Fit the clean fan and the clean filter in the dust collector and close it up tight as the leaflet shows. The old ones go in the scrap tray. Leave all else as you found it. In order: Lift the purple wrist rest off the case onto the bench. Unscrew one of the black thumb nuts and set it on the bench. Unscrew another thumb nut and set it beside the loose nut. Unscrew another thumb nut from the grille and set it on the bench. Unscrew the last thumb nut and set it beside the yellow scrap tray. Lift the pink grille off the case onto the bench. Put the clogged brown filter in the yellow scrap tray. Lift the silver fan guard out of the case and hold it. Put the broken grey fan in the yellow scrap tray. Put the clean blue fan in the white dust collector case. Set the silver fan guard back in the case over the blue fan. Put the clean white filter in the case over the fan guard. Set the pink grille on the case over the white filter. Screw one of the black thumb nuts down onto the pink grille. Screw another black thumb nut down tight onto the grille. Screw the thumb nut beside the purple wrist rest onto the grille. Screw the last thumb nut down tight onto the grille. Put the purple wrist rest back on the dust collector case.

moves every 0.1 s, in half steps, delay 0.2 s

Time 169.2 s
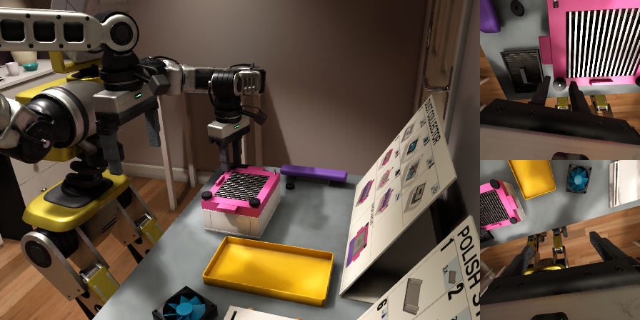C525 R448573418500600500463500407110e387511380 L487614488500600500436500423037e503576556

L500500500500562500500
L500500500500560500500
L500500500500560500500
L500500500500562500500
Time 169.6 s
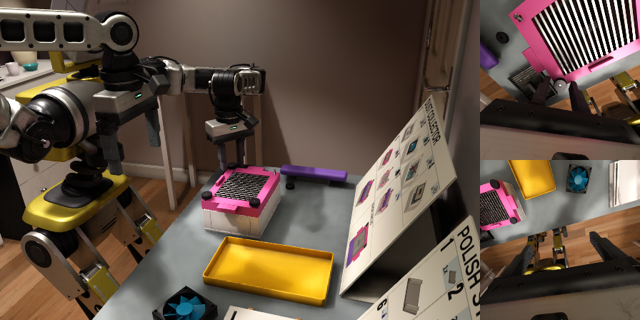C525 R448573418500600500463500407110e387511380 L488614488500600500408500460037e503576557

L500500500500562500500
L500500500500562500500
L500500500500562500500
L500500500500560500500
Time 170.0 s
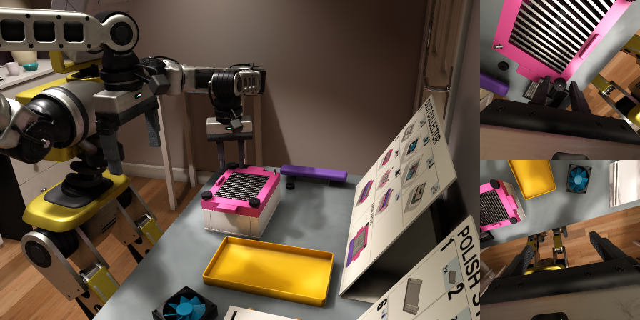C525 R448573418500600500463500407110e387511380 L488614488500600500400500506037e503576557

L500500500500560500500
L500500500500562500500
L500500500500562500500
L500500500500554500500
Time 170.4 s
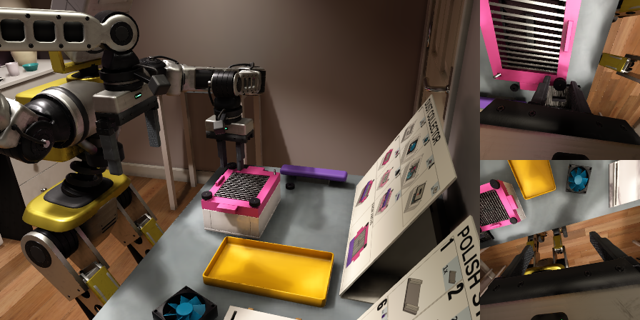C525 R448573418500600500463500407110e387511380 L487614488500600500413500550037e503576557

L500500500500530500500
hold
hold
hold
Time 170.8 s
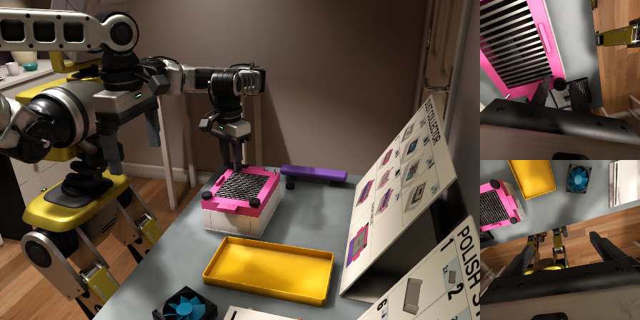C525 R448573418500600500463500407110e387511380 L487614488500600500437500578037e503576557

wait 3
L500500500500500500496
hold
L500500500500500500496
hold
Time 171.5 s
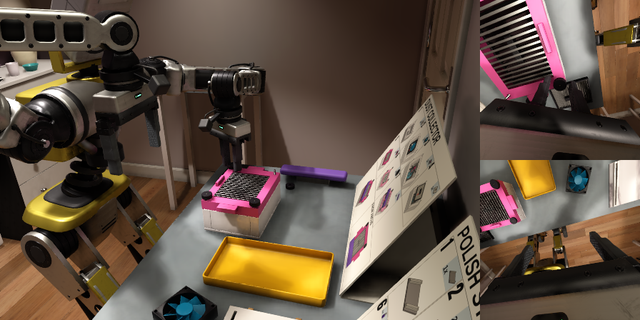C525 R448573418500600500463500407110e387511380 L487614488500600500437500578033e503576557

L500500500500500500496
hold
L500500500500500500496
hold
